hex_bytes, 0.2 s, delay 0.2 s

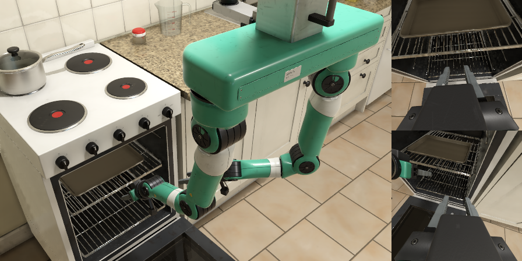R -42 1016 1077, -65 59 47, 59 0 81, 40. L -260 1081 1051, -49 70 52, 74 1 67, 35. Base. Camera 1643, 0 59 81, 100 0 0

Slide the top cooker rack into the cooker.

8008008008008008008117887F27038008008003B5800800800
